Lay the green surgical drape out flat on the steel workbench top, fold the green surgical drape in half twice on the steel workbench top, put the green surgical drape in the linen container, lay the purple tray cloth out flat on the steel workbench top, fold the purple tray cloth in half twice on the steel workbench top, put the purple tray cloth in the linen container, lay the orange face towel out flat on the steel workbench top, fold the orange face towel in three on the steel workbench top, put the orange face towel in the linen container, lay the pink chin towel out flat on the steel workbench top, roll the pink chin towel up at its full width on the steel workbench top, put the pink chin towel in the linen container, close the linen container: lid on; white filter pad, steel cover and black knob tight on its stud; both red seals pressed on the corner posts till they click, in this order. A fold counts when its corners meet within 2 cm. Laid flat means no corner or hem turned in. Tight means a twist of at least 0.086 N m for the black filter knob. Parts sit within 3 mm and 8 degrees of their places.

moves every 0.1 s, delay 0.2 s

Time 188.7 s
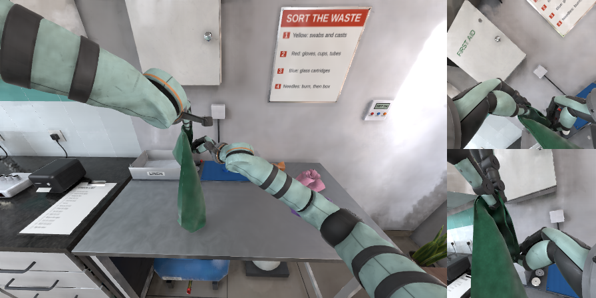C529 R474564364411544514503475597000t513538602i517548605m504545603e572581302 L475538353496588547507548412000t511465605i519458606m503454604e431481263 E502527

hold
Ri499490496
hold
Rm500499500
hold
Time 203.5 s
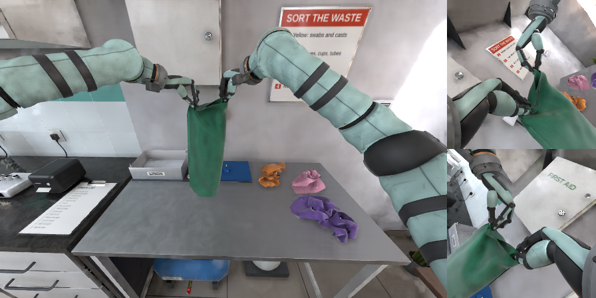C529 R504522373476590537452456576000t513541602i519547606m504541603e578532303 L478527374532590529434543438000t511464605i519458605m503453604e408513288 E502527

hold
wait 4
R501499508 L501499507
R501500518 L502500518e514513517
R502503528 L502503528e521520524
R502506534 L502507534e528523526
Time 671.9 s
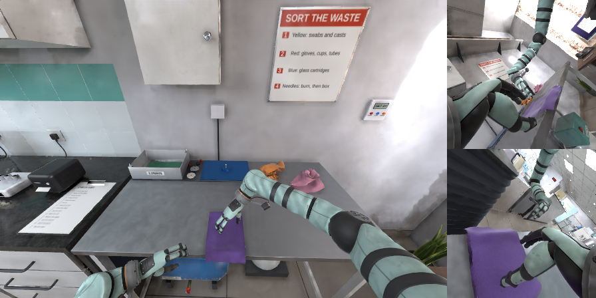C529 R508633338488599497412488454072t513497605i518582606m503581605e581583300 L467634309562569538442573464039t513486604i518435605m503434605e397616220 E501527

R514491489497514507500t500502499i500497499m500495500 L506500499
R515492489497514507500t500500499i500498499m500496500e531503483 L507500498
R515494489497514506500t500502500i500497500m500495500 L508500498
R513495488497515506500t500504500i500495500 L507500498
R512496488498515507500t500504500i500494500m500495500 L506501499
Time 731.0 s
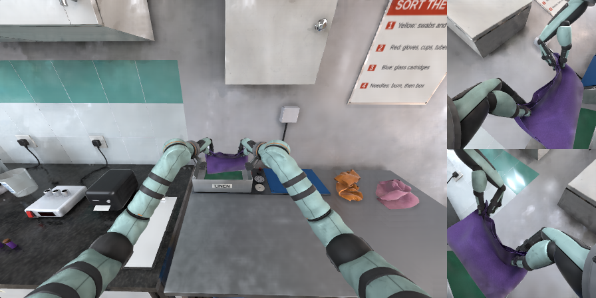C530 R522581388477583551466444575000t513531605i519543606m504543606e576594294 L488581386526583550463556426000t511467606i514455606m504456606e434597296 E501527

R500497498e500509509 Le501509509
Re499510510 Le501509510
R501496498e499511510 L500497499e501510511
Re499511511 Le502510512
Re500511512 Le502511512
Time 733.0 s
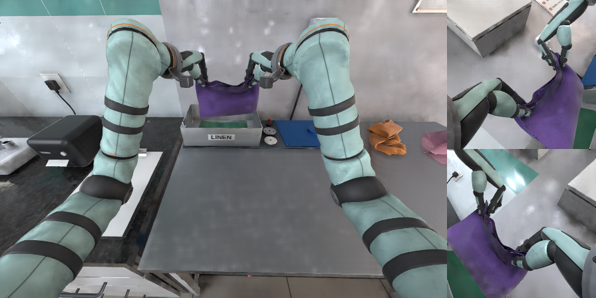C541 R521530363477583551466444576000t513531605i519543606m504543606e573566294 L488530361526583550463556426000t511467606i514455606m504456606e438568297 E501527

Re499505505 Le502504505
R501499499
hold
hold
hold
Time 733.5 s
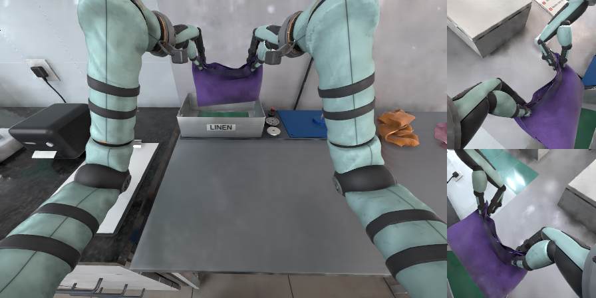C543 R521523359477583551466444575000t513531605i519543606m504543606e572561294 L488523357526583550463556426000t511467606i514455606m504456606e439563296 E501527

hold
hold
hold
hold
hold
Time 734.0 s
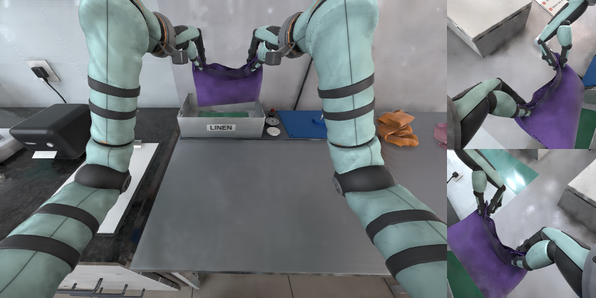C542 R521523359477583551466444575000t513531605i519543606m504543606e573562294 L488524358526583550463556426000t511467606i514455606m504456606e439563296 E501527

hold
hold
hold
R499499504 L498499505
R497499511500499500500 L497500513500501500500
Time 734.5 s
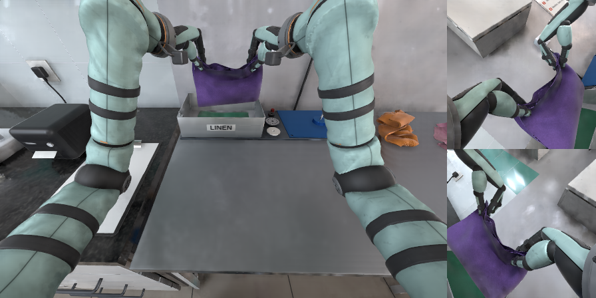C542 R521523359477583551466444575000t513531605i519543606m504543606e573562294 L488524358526583550463556426000t511467606i514455606m504456606e439563296 E501527

R495500519501498500500 L495500522
R494501526501498500500 L493501529501501499500
R495502528501498501500 L493502531502502499500
R495502527501498501500 L494502531
R497503526502498501500 L496503530501501500500
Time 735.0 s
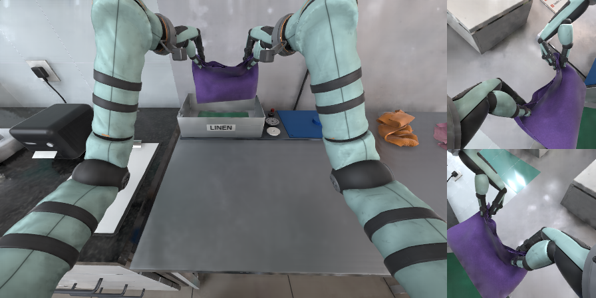C542 R519524367476583551465444575000t513531605i519543606m504543606e570559295 L486524367527583549462556427000t511467606i514455606m504456606e439561297 E501527

R499503526 L498503530502501500500
R500506527 L500506531502501499500
R501509528502500500500 L500510533502500499500
R501514528 L500514532
R501517526502500501500 L501516529502499499500
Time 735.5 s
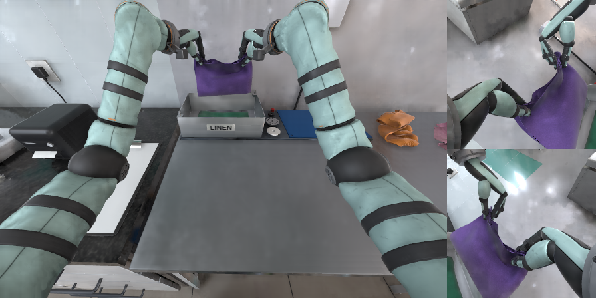C543 R518527383473582551463442573000t513531605i519543606m504543606e565554296 L484527385529582550460557429000t511467606i514455606m504456606e441554298 E501527

R501520519 L501519524
R501522512 L500521517502499500500
R501525507 L500524510
R501526502501500500500 L500527504501500500500
R500523499 L500523500e501517501
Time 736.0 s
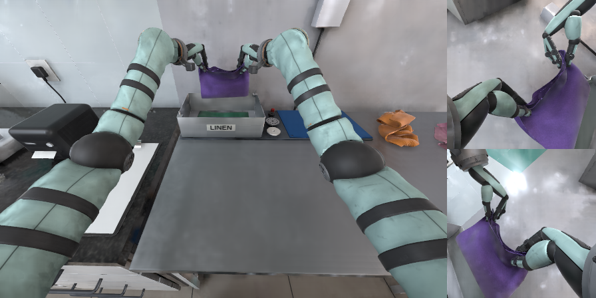C543 R518537396472580552463440572000t513531605i519543606m504543606e562552296 L485538400530580551461559430000t511467606i514455606m504456606e446548298 E501527

R500517498 L500517498
R500508498 L500508498
R500500497
hold
hold
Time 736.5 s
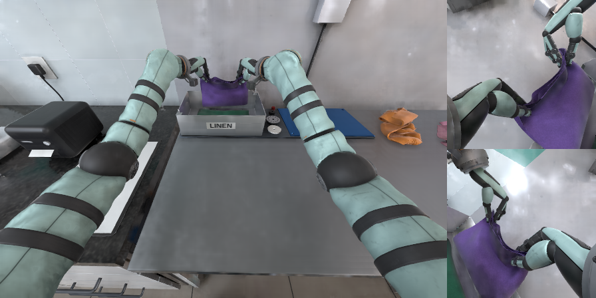C543 R518547396472580553464440571000t513531605i519543606m504543606e563559294 L485548402530580552461560430000t511467606i514455606m504456606e446554297 E501527

hold
R500502497 L499502496
R500504495499500499500 L499504493499500501500
R500507493498500499500 L499507489498500502500
R500510491497500499500 L499510485497500502500
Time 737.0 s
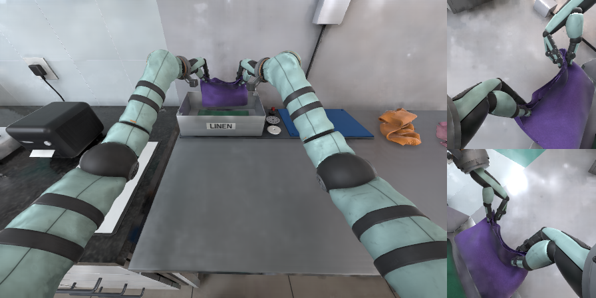C543 R518548396472580553463440571000t513531605i519543606m504543606e563560294 L485549401530580552461560430000t511467606i514455606m504456606e446556297 E501527

R500512489497500498500 L499512484497500502500
R500512489496500498500 L499512484497500502500
R500512489495500497500 L499512484495500503500
R500511488494500497500 L499511485493500503500
R500510488493500497500 L499510484493500504500
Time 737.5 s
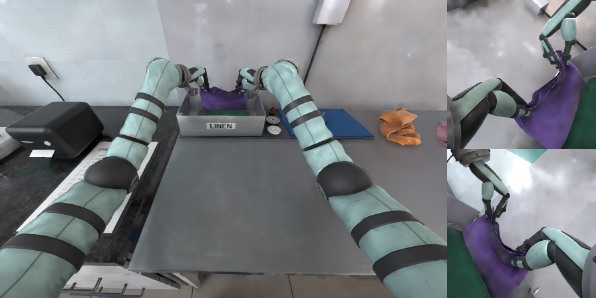C543 R518554392474583549462445574000t513531605i519543606m504543606e564565293 L485554395527583548459555427000t511467606i514455606m504456606e443564296 E501527

R499509488493500496500 L499510484493500504500
R499510487492500496500 L500510484493500504500
R500510487492500496500 L500511484492500505500
R500510487491500495500 L500512485491500505500
R500510487490499494500 L500511485490501506500
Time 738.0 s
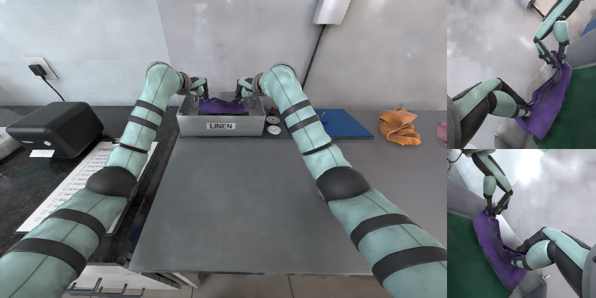C543 R517562386481591536459459581000t513531605i519543606m504543606e565568293 L484562386520591536456541420000t511467606i514455606m504456606e441570294 E501527

R500511487490499494500 L500512485489501506500
R500511488489500494500 L499510486489500506500
R500510487488500494500 L499510486488500507500
R500509487488500494500 L500510486488500507500
R500507490490500495500 L500508489490500506500
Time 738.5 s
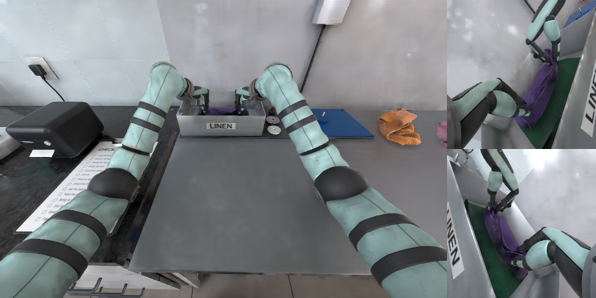C543 R517569379490598518455480587000t513531606i519543606m504543606e563566293 L484569378511598518452521415000t512467606i514455606m504456606e443569294 E501527

R500505493493500496500 L500505492493500505500
R501502495
R501499497 L499499497
R501498498500500499500
hold
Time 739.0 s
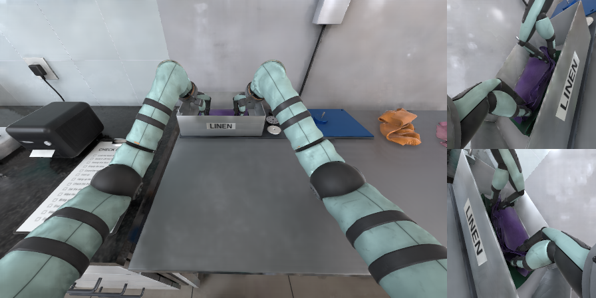C543 R517573375497600505454494589000t513530606i519543606m504543606e561564294 L484573374503600505451506413000t512467606i514455606m504456606e444568295 E501527

hold
Le497495501
Le488490502
Le480485503
Le478481503
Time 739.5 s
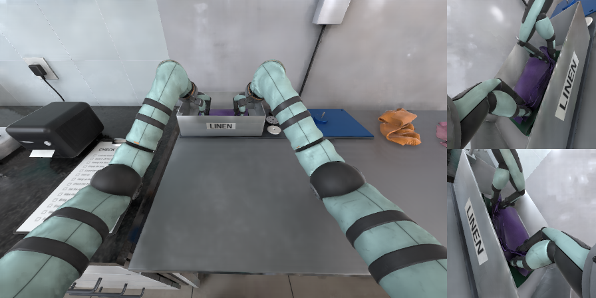C543 R517573375497600505454494589000t513530606i519543606m504543606e561564294 L484573374503600505451506413000t512467606i514455606m504456606e442566295 E501527

L499498499e480479503
Le482477502
Le485476501
Le488475500
L498498498e493481500
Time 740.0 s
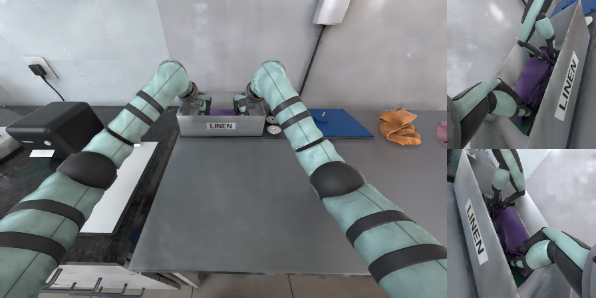C543 R517573375497600505454494589000t513531606i519543606m504543606e561564294 L485573374503600505451506413000t512467606i514455606m504456606e432558296 E501527

Le499492500
hold
L499499499
hold
hold
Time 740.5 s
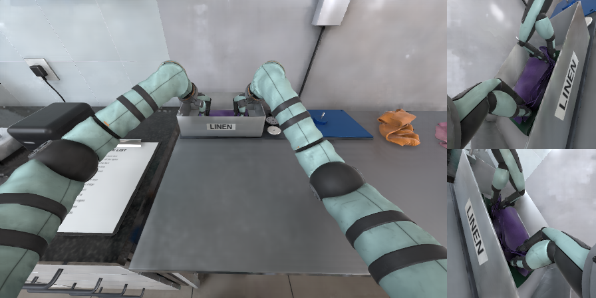C543 R517574375497600505454494589000t513531606i519543606m504543606e561564294 L484573374503600505451506413000t512467606i514455606m504456606e428551296 E501527

hold
Re508492502
Re516486503
Re518482503
R501497499e516480503
Re514479502
Re512478501
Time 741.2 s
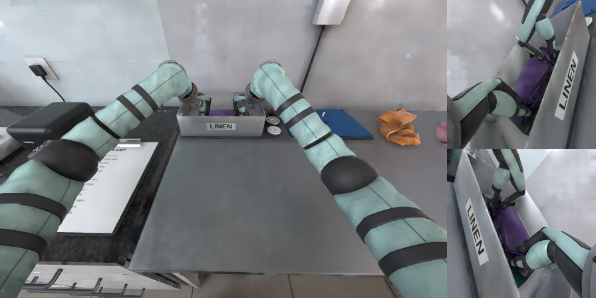C543 R517573375498600505454494589000t513531606i519543606m504543606e567560294 L484573374503600505451506413000t512467606i514455606m504456606e428550296 E501527

Re508481500
hold
hold
hold
R501498499
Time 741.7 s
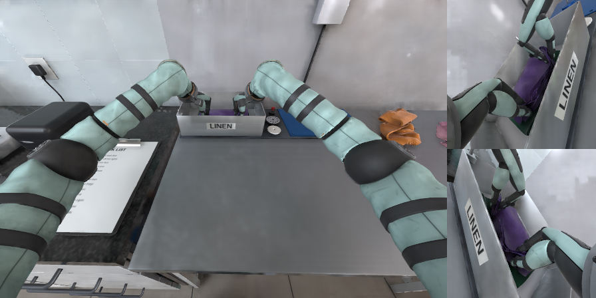C543 R517573375498600505454494589000t513531606i519543606m504543606e573550295 L484573374503600505451506413000t512467606i514455606m504456606e427550296 E501527

R501498498500500500500t501522492 Lt503477491m500508496
R502499498499500500500t501515495i498493497m500497498 L499499497499500501500t502485494i503509496m500504497
R502499497498500499500t500506498i498500499m500501499 L499499496497500502500t501495497i503504498m500501498
R501497497497500498500t499496499i499506499m500509500 L499498496496500503500t500505499i502494500m500493499
R500495496496500498500t500500499i499503499m500503499 L500496496497500502500t499500498i501500499m500499499
R500494495497500498500t500494499i499508498m499508499 L500494495498500502500t499505499i501494499m500493500
R499492495498500499500t500498500i500504500m500502500 L500492494498500501500t500502499i501497499m500497500
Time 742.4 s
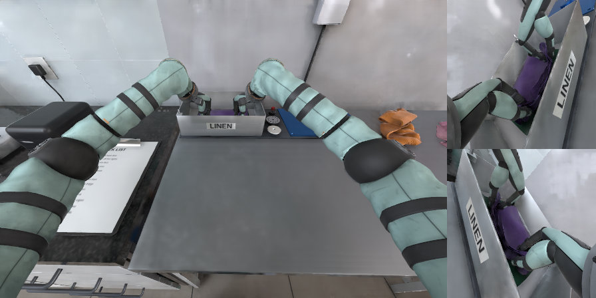C543 R517573374499600502454498589003t513531605i518546606m504546606e572549295 L484573373501600501451501413002t513469605i517454606m503454605e429549296 E501527

R500490495498500499500t500492500i500508500m500507500 L500490494498500501500t500508500i500492500m500492500
R500489494 L500489494498500501500t500507500i500493500m500494500
R500487494 L501487494
R501484494t500498500 L501484494
R501480494502500501500 L500480494502500499500
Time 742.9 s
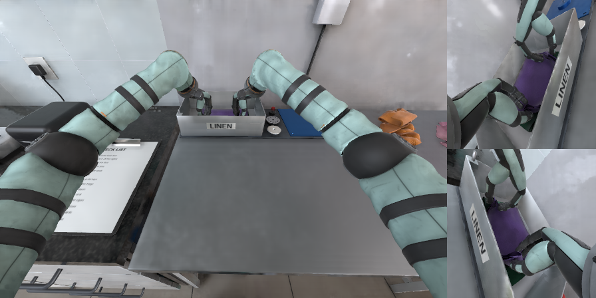C543 R517569372501600497454503589020t513523605i518556605m504555605e571546295 L484569370498600497451496413019t513476604i518445605m503445605e430546296 E501527

R500476493503500502500 L499476494504500498500
R500472493504500502500 L499472493505500497500
R501470493506500503500 L500469493505500497500
R501470493507500504500 L500469493506500497500
R501471493507500504500 L500471493507500496500
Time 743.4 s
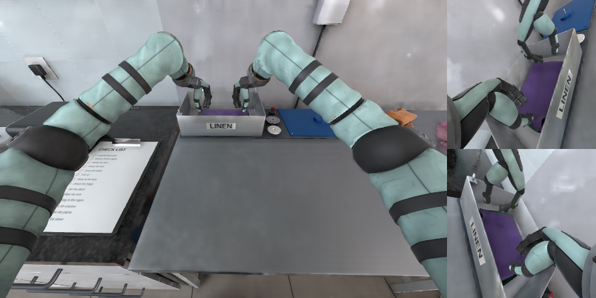C543 R517558370499600502454498589022t513522605i518557605m504556605e573542295 L484558368501600502451502413022t512478604i518443605m503444605e427542296 E501527

R501472493507500504500 L499472493507500496500
R501474493506500503500 L499475494506500496500
R501480494505500502500 L500480495505500497500
R500487496503500502500 L500487496503500498500
R500494498
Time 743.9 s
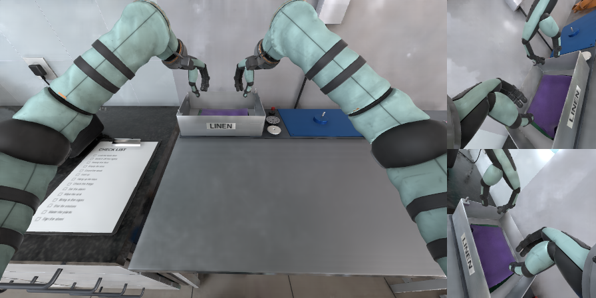C543 R518543367492599515455483588022t513522605i518557605m504556605e579538293 L484543366508599514452516414022t512478604i518443605m503444605e422538294 E501527

hold
L500498499
hold
hold
hold
